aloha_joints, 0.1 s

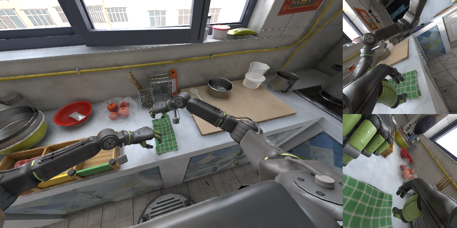R joints 49 31 -55 88 66 -50 -36, 562 -62 68, 30 7 -95, 31 94 17, 33, tips 15 23 124, 23 71 125, 7 71 125, -10 41 66, -22 39 60. L joints 55 42 -81 111 79 -30 -15, 385 -12 69, -1 -35 -94, -28 90 -34, 32, tips 15 -23 124, 24 -70 126, 6 -71 125, -10 -40 66, -22 -39 60. Torso joints 413. Base. Head -15 48. Camera 99 -20 600, 64 -17 -74, -26 -97 0
[0.963, 0.737, -1.421, 1.938, 1.378, -0.517, -0.258, 0.34, 0.015, -0.023, 0.124, 0.024, -0.070, 0.126, 0.006, -0.071, 0.125, -0.010, -0.040, 0.066, -0.022, -0.039, 0.060, 0.849, 0.537, -0.960, 1.529, 1.159, -0.866, -0.627, 0.35, 0.015, 0.023, 0.124, 0.023, 0.071, 0.125, 0.007, 0.071, 0.125, -0.010, 0.041, 0.066, -0.022, 0.039, 0.060, 0.413, 0.000, 0.000, 0.000, -0.262, 0.837]

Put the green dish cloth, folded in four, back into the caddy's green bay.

[0.934, 0.757, -1.385, 1.976, 1.212, -0.523, -0.023, 0.39, 0.015, -0.020, 0.124, 0.024, -0.072, 0.125, 0.006, -0.073, 0.125, -0.010, -0.040, 0.065, -0.022, -0.040, 0.059, 0.830, 0.576, -0.924, 1.568, 1.141, -0.883, -0.494, 0.38, 0.015, 0.021, 0.124, 0.023, 0.073, 0.125, 0.007, 0.073, 0.125, -0.010, 0.041, 0.065, -0.021, 0.039, 0.060, 0.413, 0.000, 0.000, 0.000, -0.264, 0.837]
